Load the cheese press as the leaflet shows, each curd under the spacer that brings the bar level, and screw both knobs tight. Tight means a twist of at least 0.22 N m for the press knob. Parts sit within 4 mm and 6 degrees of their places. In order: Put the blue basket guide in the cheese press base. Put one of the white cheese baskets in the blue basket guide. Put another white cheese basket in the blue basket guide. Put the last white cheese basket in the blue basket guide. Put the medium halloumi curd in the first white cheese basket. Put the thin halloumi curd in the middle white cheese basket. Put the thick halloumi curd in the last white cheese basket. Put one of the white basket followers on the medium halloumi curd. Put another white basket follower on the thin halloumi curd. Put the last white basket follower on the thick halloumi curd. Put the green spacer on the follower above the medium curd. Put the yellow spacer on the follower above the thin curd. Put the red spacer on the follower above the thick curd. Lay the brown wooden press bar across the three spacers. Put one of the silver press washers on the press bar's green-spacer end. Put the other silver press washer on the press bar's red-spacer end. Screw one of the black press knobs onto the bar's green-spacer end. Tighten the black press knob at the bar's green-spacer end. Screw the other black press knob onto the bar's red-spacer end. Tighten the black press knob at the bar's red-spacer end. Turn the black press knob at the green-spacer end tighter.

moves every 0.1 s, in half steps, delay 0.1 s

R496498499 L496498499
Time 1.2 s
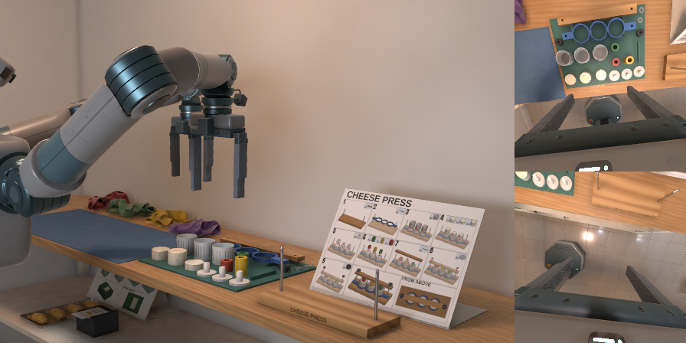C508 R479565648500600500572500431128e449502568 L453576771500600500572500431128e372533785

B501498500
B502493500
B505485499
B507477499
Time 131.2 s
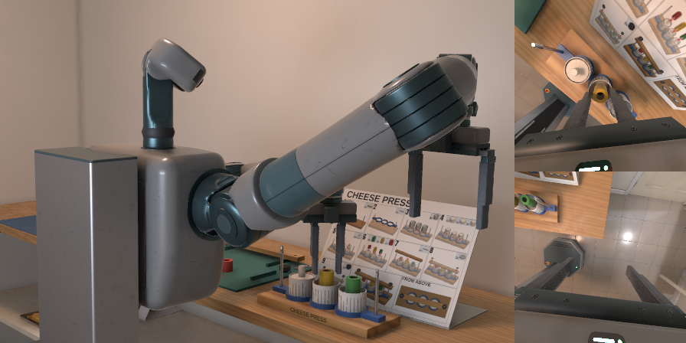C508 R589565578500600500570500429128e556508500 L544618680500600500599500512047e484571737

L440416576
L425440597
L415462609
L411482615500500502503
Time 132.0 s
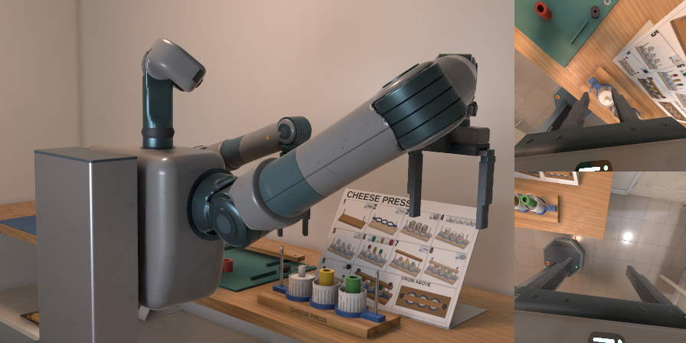C508 R589565578500600500570500429128e556508500 L522602710501600499599499512054e456564755

L410526612
L410530612500500500505
L412534613
L412536613500500500497
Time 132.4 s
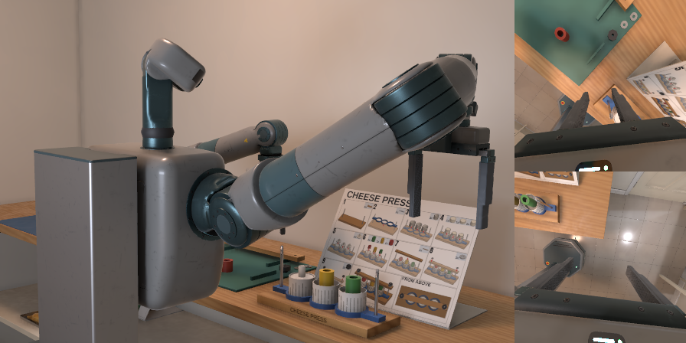C508 R589565578500600500570500429128e556508499 L508606728501600499599499512059e435567762

L412540611
L412542611
L413546609
L417550606
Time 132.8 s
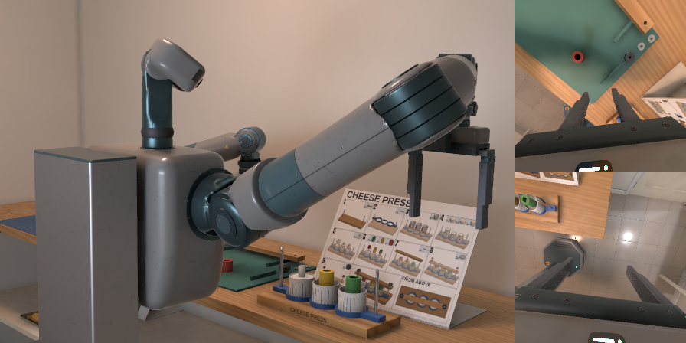C508 R589565578500600500570500429128e556508499 L495613747501600499599499512056e415571764

L423552599
L435554581
L456554554
L474546529
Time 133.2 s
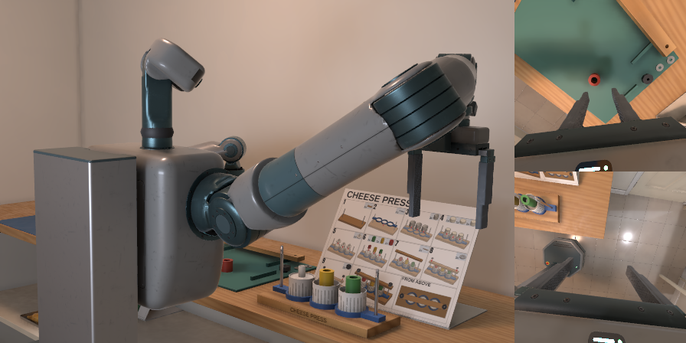C508 R589565578500600500570500429128e556508500 L482621763501600499599500512056e399573763

L487532514
L495516503502500500500
L498506500
hold
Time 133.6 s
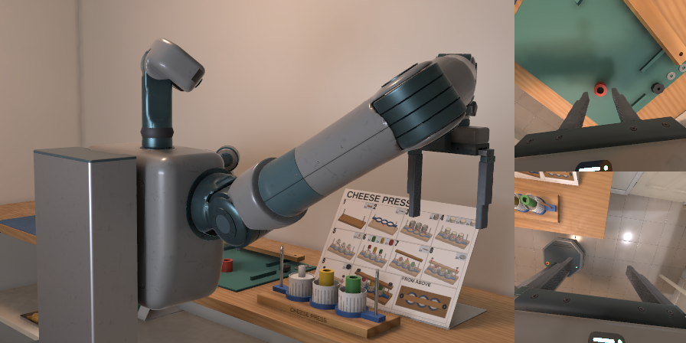C508 R589565578500600500570500429128e556508500 L479628767500600499599500512056e395575762

hold
hold
L498506500
L500522498
L500538498
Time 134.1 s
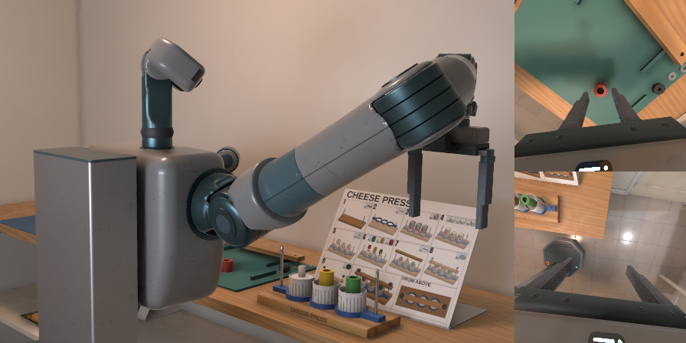C508 R589565578500600500570500429128e556508500 L479629767500600500599500512056e395576762

L500548498
L498548500
L498542500
L498530500
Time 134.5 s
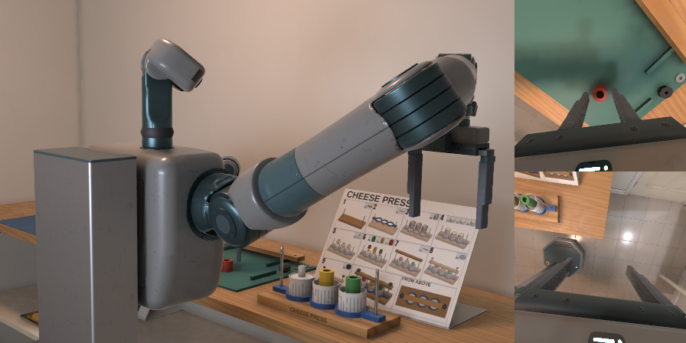C508 R589565578500600500570500429128e556508500 L479636767500600499599500512056e395579762

L498518498
L498510498500500500469
hold
L498500500
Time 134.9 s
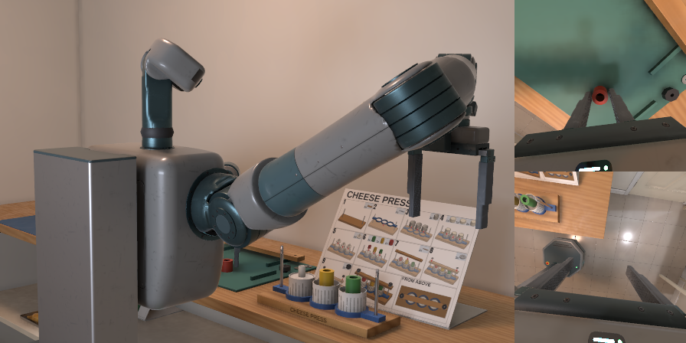C508 R589565578500600500570500429128e556508500 L479640767500600499599500512035e395580761

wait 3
L498488500
L498466500
L507442487
L524424462
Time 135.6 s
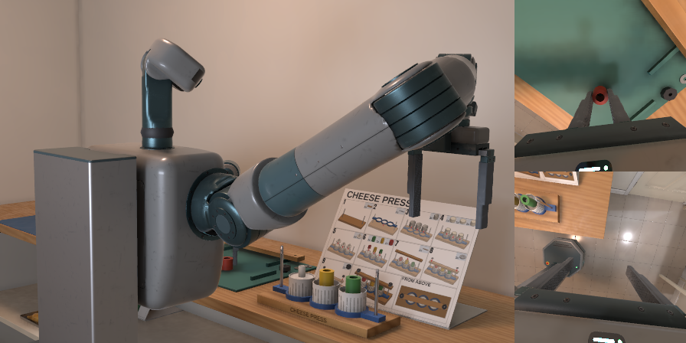C508 R589565578500600500570500429128e556508500 L479637767500600499599500512035e395580761

L544418435
L558418416
L564424405500500500500
L567428399
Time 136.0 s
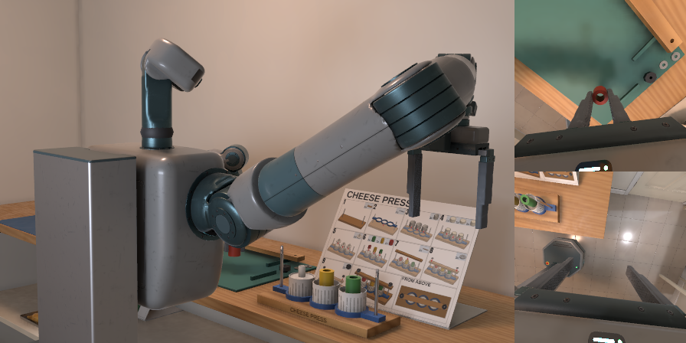C508 R589565578500600500570500429128e556508500 L486624757500600500599500512035e402576763

L568432397
L570434398
L570436396
L570438394
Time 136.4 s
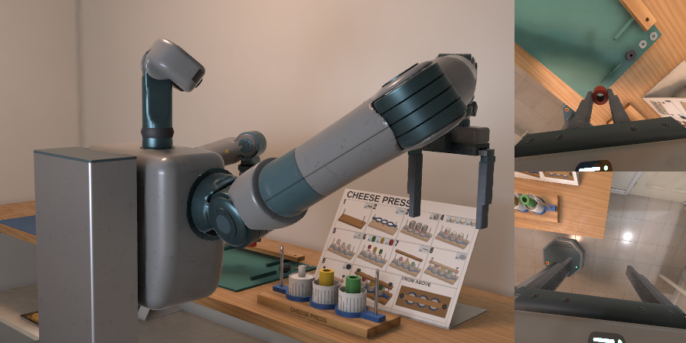C508 R589565578500600500570500429128e556508500 L498613741500600500599500512035e418573764

L570440394
L571446392
L573452392
L573458390
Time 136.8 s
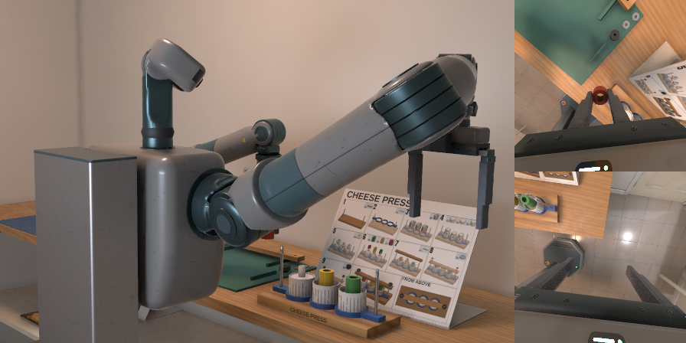C508 R589565578500600500570500429128e556508500 L510604723500600500599500512035e438568761

L576468389
L576482387
L570504394
L559532410
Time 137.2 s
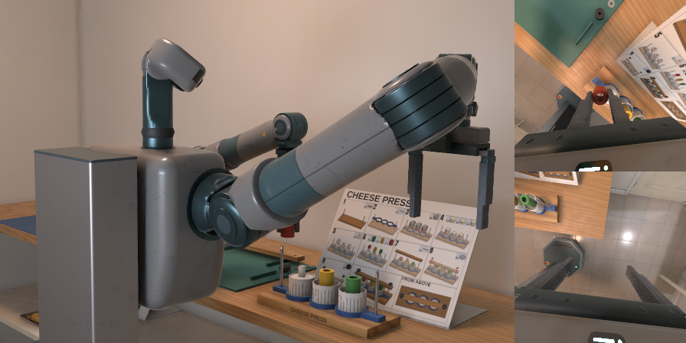C508 R589565578500600500570500429128e556508500 L522599705500600500599500512035e458564754

L542552435
L522560462
L507552483
L499534494
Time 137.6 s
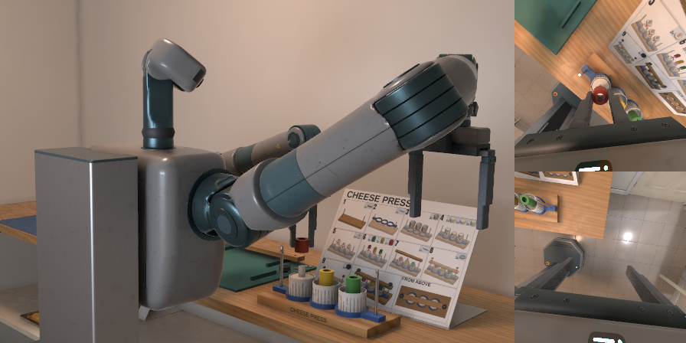C508 R589565578500600500570500429128e556508500 L530607694500600500599500512035e469567748

L498518500
hold
hold
hold
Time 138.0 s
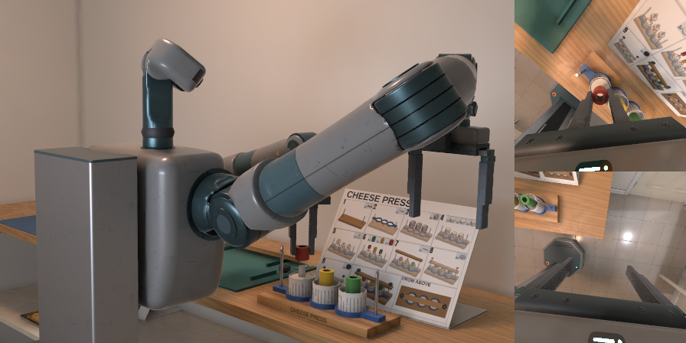C508 R589565578500600500570500429128e556508500 L530611694500600500599500512035e469570748

hold
L496500499
L496512497
L498526498
L498538498
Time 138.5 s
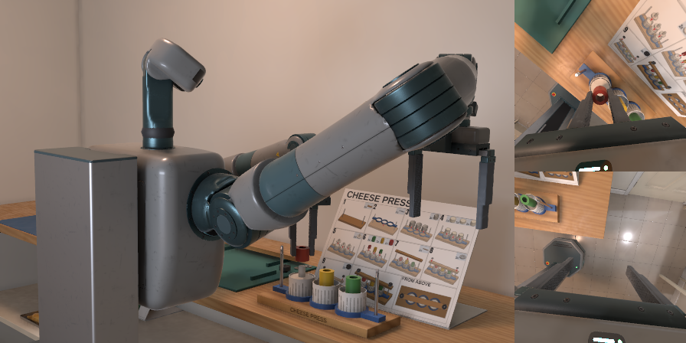C508 R589565578500600500570500429128e556508500 L530612694500600500599500512035e469571748

L498544498
L496544499
L496538499
L496526499
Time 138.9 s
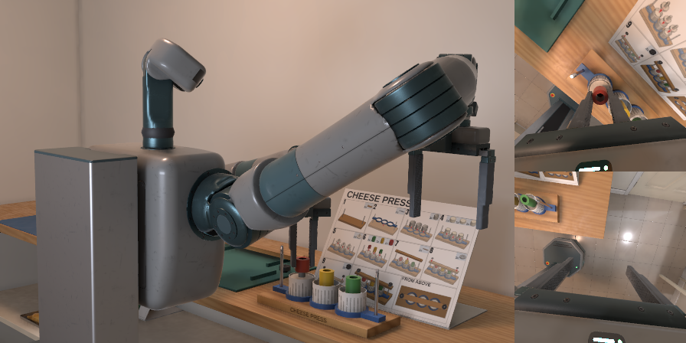C508 R589565578500600500570500429128e556508500 L530619694500600500599500512035e469575748

hold
L498504500
hold
hold
L498498500500500500514
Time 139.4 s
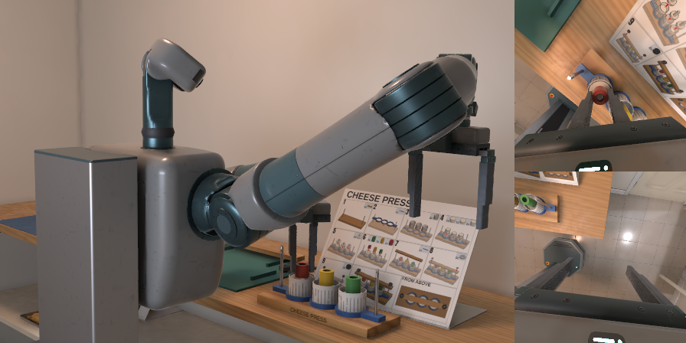C508 R589565578500600500570500429128e556508500 L530622694500600500599500512035e468577748

L498498500500500500512
hold
hold
L496488499
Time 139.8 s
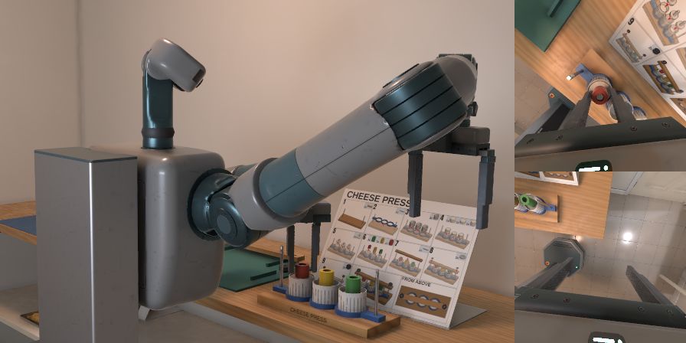C508 R589565578500600500570500429128e556508500 L530622694500600500599500512047e468577747

L496466501
L494438509500498500500
L490414529500494500504
L485406554500490500500
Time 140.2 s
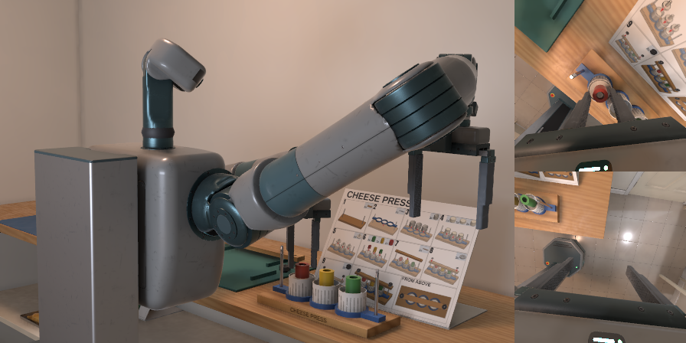C508 R589565578500600500570500429128e556508500 L530618694500600500599500512047e468574748

L479412583500486500500
L472428607500484500500
L469444622500482500500
L467460630500482500503
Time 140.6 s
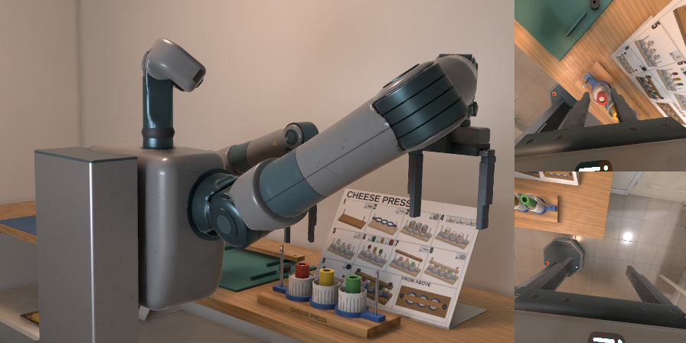C508 R589565578500600500570500429128e556508500 L528604705500600500598500519051e463566752

L467470632500480500500
L467478634502480500500
L467484634502478500500
L466490636502478500504
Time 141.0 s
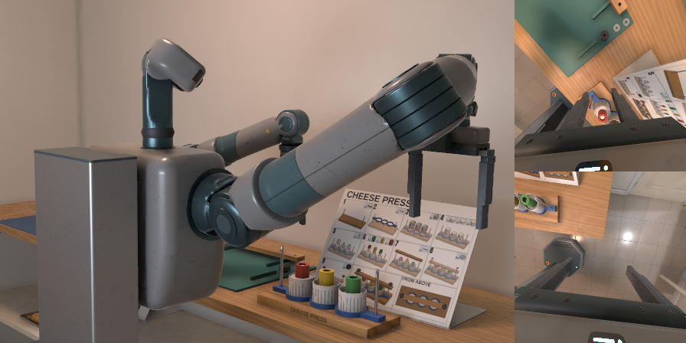C508 R589565578500600500570500429128e556508500 L523598727500600499596500530054e450562758

L464496636500476498500
L464500638502476498500
L466504636502476498500
L466508636502476500500
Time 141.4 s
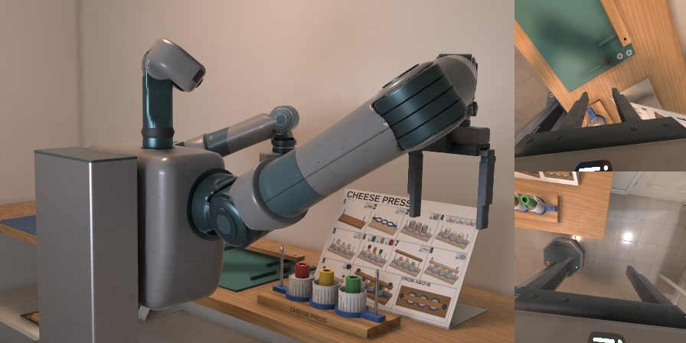C508 R589565578500600500570500429128e556508499 L518597749500600499591500542058e440561761

L466512636502476500500
L466516636502476500500
L466518636502478500500
L467522634502478498500
